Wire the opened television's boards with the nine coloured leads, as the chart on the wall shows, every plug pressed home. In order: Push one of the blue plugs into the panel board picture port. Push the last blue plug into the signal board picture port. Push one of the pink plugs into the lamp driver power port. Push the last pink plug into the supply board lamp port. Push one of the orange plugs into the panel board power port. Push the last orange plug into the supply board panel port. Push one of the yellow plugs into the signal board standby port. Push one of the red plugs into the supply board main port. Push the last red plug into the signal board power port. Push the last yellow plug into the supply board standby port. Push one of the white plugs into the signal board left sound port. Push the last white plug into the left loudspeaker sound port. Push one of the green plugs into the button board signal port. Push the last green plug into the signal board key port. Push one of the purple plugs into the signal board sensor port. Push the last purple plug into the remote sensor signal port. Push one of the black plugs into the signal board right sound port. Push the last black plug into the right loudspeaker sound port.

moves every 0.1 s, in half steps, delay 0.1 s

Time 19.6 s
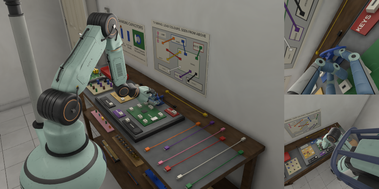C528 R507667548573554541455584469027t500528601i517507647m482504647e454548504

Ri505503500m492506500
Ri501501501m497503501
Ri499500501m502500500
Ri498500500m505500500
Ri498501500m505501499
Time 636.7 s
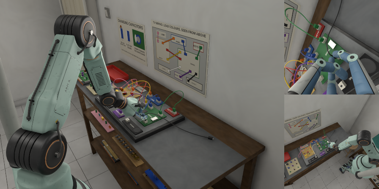C528 R489662502560570537440571463020t500528600i511506646m488507646e442538444

Rt500500501i504502501
hold
Rt500501502m499500500
hold
Rt500501502
Rt500500501
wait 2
R489482488500498500500
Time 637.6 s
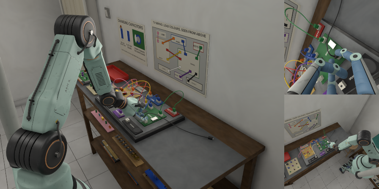C528 R489662502560570537440571463029t500528602i517509647m483510647e442538444

R480462475503500500500
R489444464511512505500
R507436458520528507500
R527438458532546514500
R542450462542560517500
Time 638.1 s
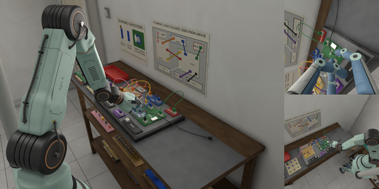C528 R488649494563569537433572481029t500528602i517509647m483510647e439529434

R550466466543564515500
R554476468543566515500
R553482471543566515500
R551488475545566514500
R551492478544564513500
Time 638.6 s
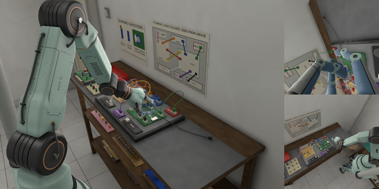C528 R500641485571566525431556545028t500528603i517509647m483509647e441525427

R554496476545566511500
R554500478546566509500
R551504482546564509500
R551506485548564507500
R551506485548564505500
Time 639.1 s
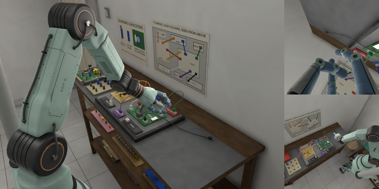C528 R516640478574567508478514597028t500528603i517509647m483509647e446528428

R552508487548566502500
R552512490547564500500
R555514490547564500500
R555514490549564499500
R553516491548564497500
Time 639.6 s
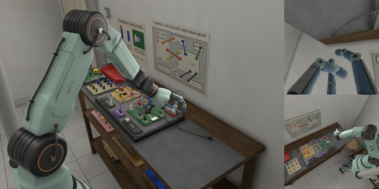C528 R531643474573568492538469587029t500528602i517509647m483509647e454534432

R554518493548564495500
R555520494550564493500
R555522494547562493500
R558528495547564493500
R560534494547564490500
